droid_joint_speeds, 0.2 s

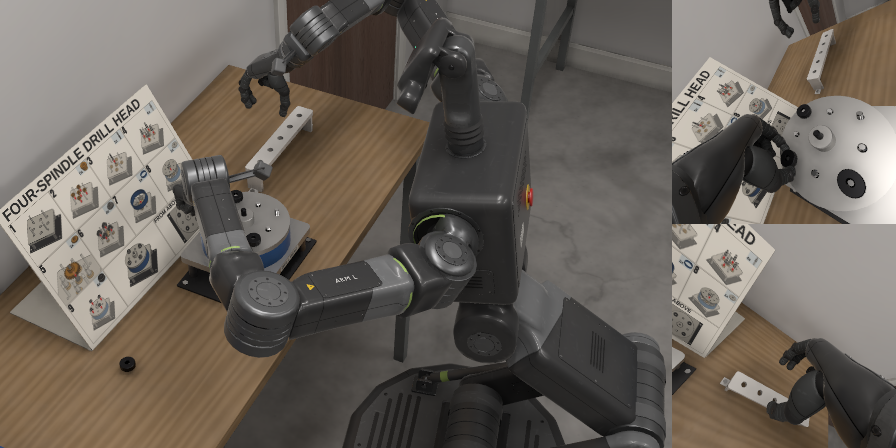R joints 126 52 -91 122 -102 94 -97, 471 -199 182, 0 1 -100, 97 -25 0, 59, tips 15 10 124, 24 84 125, 6 84 125, -10 40 66, -22 39 60. L joints 121 47 -100 108 104 -54 2, 495 99 129, 0 0 -100, -53 85 0, 11, tips 13 -28 124, 17 -64 126, 7 -44 75, -10 -41 67, -21 -40 60. Torso joints 179. Camera -45 1357 1391, 17 -71 -68, -97 -23 0

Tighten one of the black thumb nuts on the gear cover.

[0.00, 0.00, 0.00, 0.00, 0.00, 0.00, 0.00, 0.38, 0.000, 0.000, 0.000, 0.000, 0.000, 0.000, 0.000, 0.000, 0.000, 0.000, 0.000, 0.000, 0.000, 0.000, 0.000, 0.00, 0.00, 0.00, 0.00, 0.00, 0.00, 0.00, 0.87, -0.005, 0.063, 0.015, 0.001, -0.066, 0.013, 0.000, 0.000, 0.000, 0.000, 0.000, 0.000, 0.000, 0.000, 0.000, 0.000]
